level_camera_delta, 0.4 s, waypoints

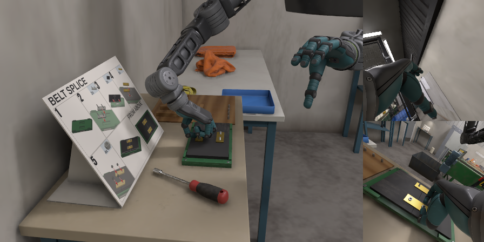R 46 457 922, 2 100 9, 100 -1 -9, 5, tips 18 33 107, 18 62 108, 7 43 74, -10 40 66. L 223 179 588, -54 57 -61, 38 82 42, 96, tips 15 12 123, 21 -106 124, 4 -106 125, -13 -107 122. Base. Camera 479, -1 39 92, 100 2 0

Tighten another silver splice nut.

R500501500500501500495t500505500i501494500m500500500r500500500 L500500500t500500500i500500500m500500500 B500500500
